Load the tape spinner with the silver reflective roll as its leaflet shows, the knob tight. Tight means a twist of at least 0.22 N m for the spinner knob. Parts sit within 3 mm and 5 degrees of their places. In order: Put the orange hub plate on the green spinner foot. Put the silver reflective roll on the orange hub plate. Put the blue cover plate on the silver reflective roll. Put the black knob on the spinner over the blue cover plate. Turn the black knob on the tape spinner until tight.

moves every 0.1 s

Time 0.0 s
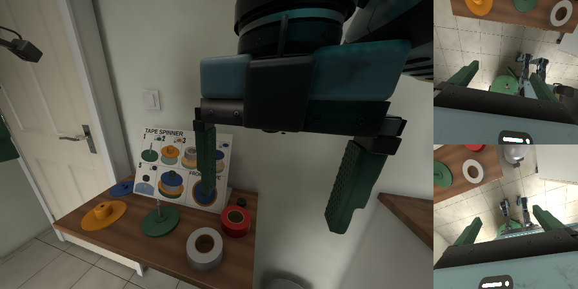C520 R512525280500600500592500461110e575507255 L420519298500600500592500461110e374494243 E523520

hold
B500501500
B501504501
B502508502
B504512503
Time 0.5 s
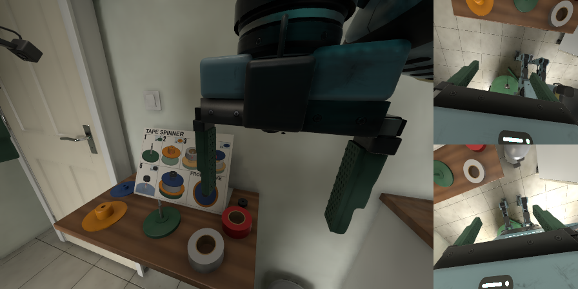C520 R512525280500600500592500461110e575507255 L420518298500600500592500461110e374494244 E523520

B505516503
B505520504
B506524505
B507527505
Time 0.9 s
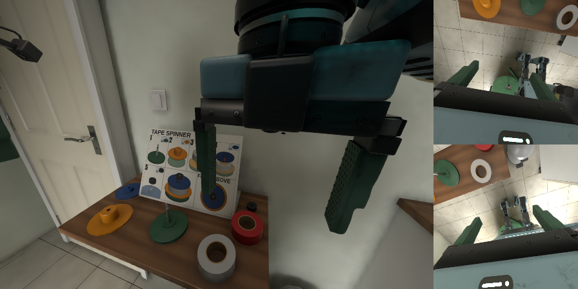C520 R512525280500600500592500461110e575507255 L420518298500600500592500461110e374494244 E523520

B508529506
B509532506
B509534507
B509536507
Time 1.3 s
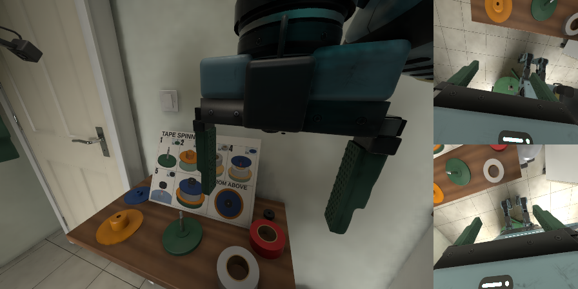C520 R512525280500600500592500461110e575507255 L420518298500600500592500461110e374494243 E523520

B510537508
B510538508
B511538508
B511538508
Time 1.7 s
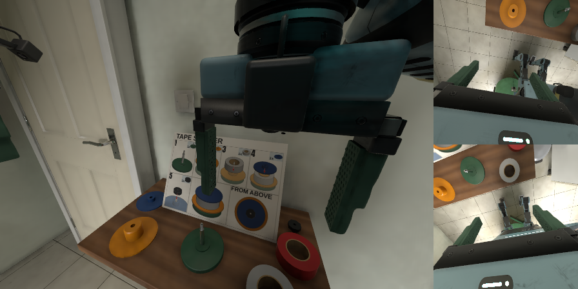C520 R512525280500600500592500461110e575507255 L420519298500600500592500461110e374494243 E523520

B510538508
B510538508
B510537507
B509535507
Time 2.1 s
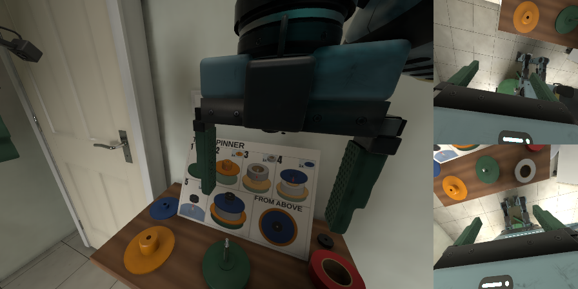C520 R512525280500600500592500461110e574507256 L420519298500600500592500461110e373494245 E523520

B508532506
B508530506
B508527506
B507524505
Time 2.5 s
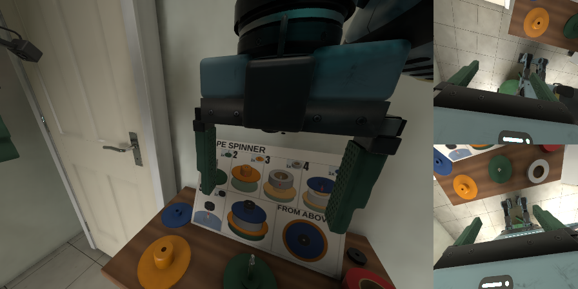C520 R512525280500600500592500461110e576507255 L420519298500600500592500461110e374494243 E523520

B505521504
B504517504
B504513503
B503509502
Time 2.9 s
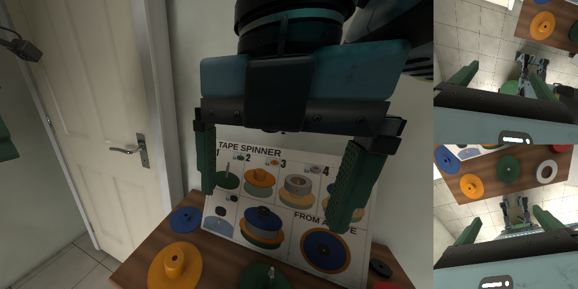C520 R512525280500600500592500461110e576507255 L420519298500600500592500461110e375494244 E523520

B501505501
hold
hold
hold
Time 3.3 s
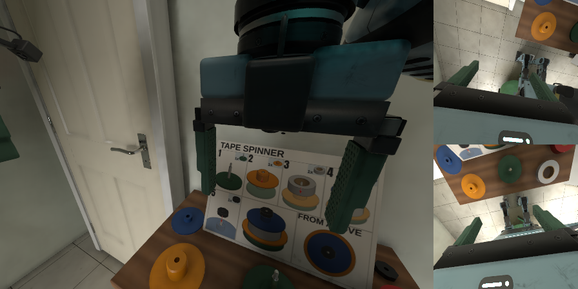C520 R512525280500600500592500461110e576507255 L420519298500600500592500461110e374494244 E523520

hold
hold
hold
hold
E496504
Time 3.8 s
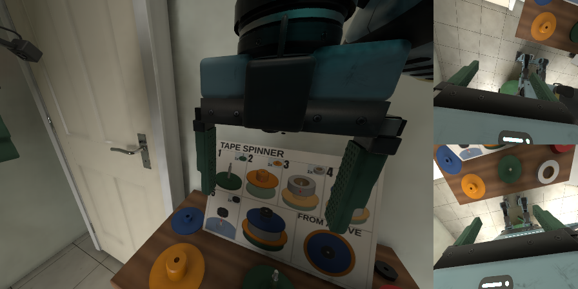C520 R512525280500600500592500461110e575507255 L420519298500600500592500461110e374494243 E523520

E481519
E464536
E458542
E468531
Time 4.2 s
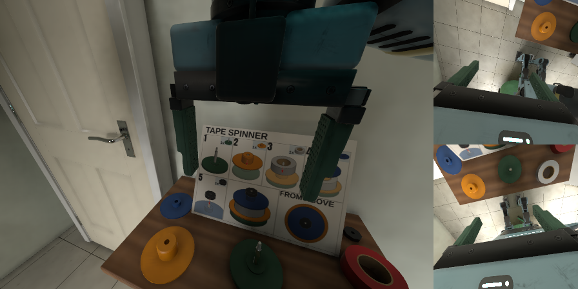C526 R506523282500600500596500471110e572504264 L412516289500600500596500471110e373491230 E517527

hold
hold
hold
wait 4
L499501500
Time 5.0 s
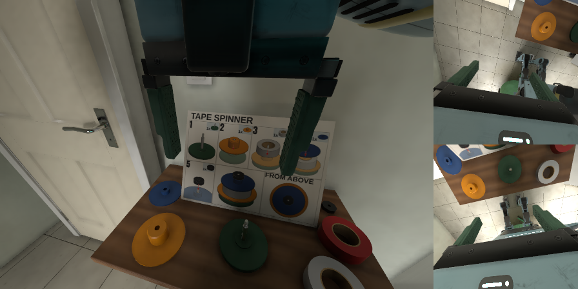C530 R503522282500600500597500477110e570503268 L409515284500600500597500477110e373490222 E513530

L496503501500498499500
L493507501500497497500
L489511502500496496500
L487514503500494496500
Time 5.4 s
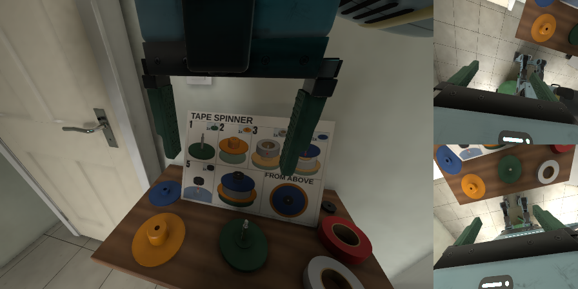C530 R503522282500600500597500477110e570503268 L406518284503600500598497481110e370494222 E513530

L486518504499493495500e483522503
L485523505498493494500e480528506
L486528507498493493500e480532507
L488531509498493493500e481535509
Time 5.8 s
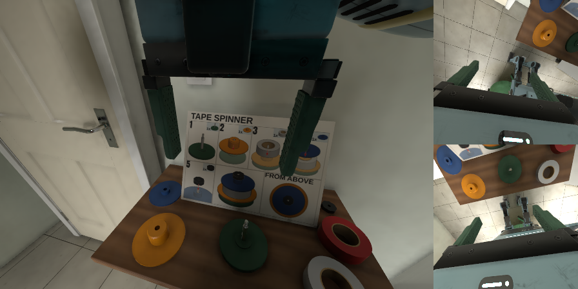C530 R503522283500600500597500477110e570503268 L400527286513599499599487492110e363505224 E513530

L492534510497493493500e482537512
L498538512496494493500e484539517
L504539515496496493500e486541521
L511540516496497494500e489542525
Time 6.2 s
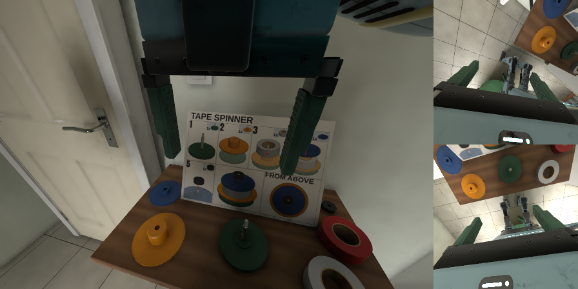C530 R503521282500600500597500477110e570503268 L399543292524597495597476501110e356522231 E513530

L518540517495498495500e493542531
L525538517495500496500e498539536
L532535518496501498500e502535538
L538532517497503500500
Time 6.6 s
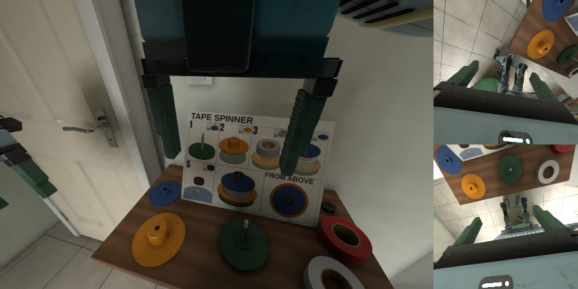C530 R503522282500600500597500477110e570503268 L407558298529595490596471504110e355539246 E513530

Re500500500 L542529515498504501500e512527544
L544524513499505502500e516520544
L546519510501506504500e520514544
L546517508502506505500e523507542
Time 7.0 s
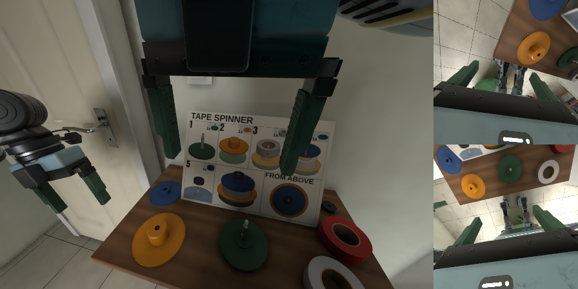C530 R503521282500600500597500477110e570503268 L428570305525596485597474497110e362548265 E513530

L545513506503506505500e524503539
L542510503503506506500e526499537
L539509501504506507500e526497534
L534506500505506507500e525492529
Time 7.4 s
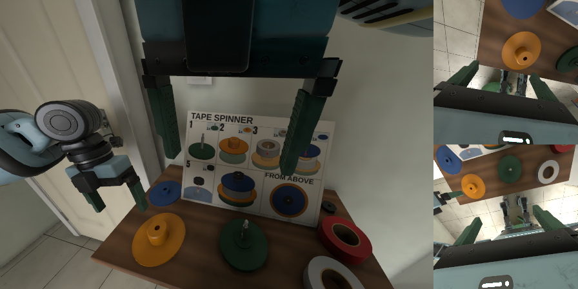C530 R503522282500600500597500477110e570503268 L446575307514598488598484488110e373548282 E513530

L530505499506505506500e525491525
L526504498506505506500e522491521
L521503498505504505500e520491517
L517503498505503504500e517491513
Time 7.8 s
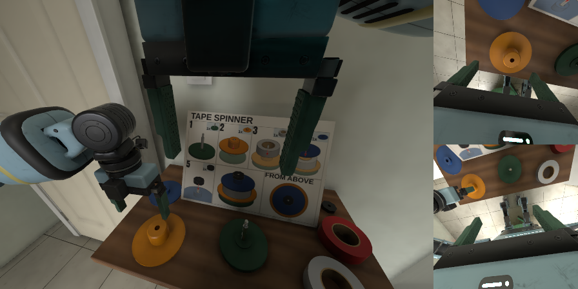C530 R503522282500600500597500477110e569503268 L457577306504600495598495480110e383544291 E513530

L513502499504503504500e513490510
L509501499503502503500
L505500500
L502500500
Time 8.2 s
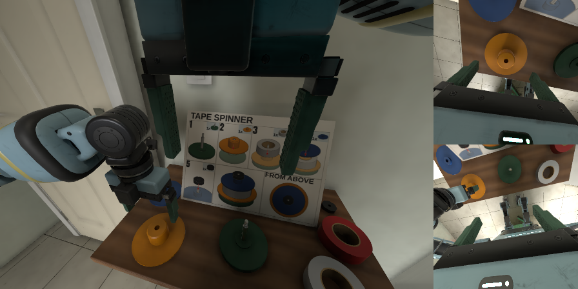C530 R503521282500600500597500477110e569503268 L462578305500600500597500477110e387541295 E513530

L501501500500500500500
hold
L500500500
L499500500500500500485
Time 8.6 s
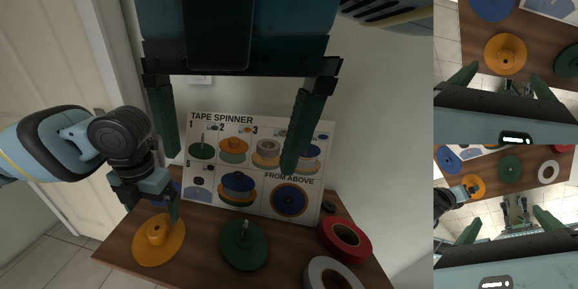C530 R503521282500600500597500477110e569503268 L462578305500600500597500477110e388541295 E513530

R503503500 L500503500
R507508499e511500498 L500507500500500500467
R515516499e523498494 L500514499
R523524498e533502493 L499521498
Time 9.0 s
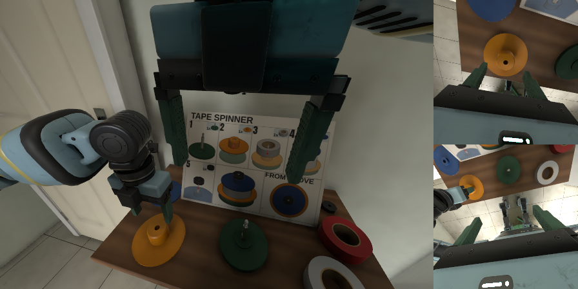C530 R506525282500600500597500477110e575503267 L462581305500600500597500477076e387543295 E513530

R528531498e536513497 L499520498
R530535498e536520499 L500514500
R531536497e536523498 L501508501
R532535496e536520493
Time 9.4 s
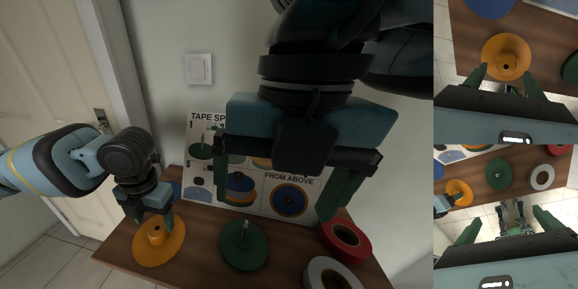C530 R519540281500600500597500477110e590510266 L462588305500600500597500477076e386546294 E513530

R534537497e538514486 L501501500
R535539498e538516484
R536540497e537523485
R535541495e535526484
